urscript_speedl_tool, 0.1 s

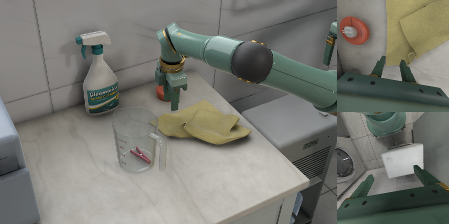R 552 815 1288, 0 100 0, -87 0 -49, 110. L 20 873 1121, 0 100 0, 40 0 -91, 40. Camera 1750, 1 63 78, 100 -1 0

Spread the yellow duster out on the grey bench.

speedl(in_tool([0.000, 0.000, 0.000, 0.00, 0.00, 0.00]), a=5) # right
rq_move(0) # right
speedl(in_tool([0.128, 0.020, -0.009, 0.01, -0.02, 0.15]), a=5) # left
rq_move(161) # left
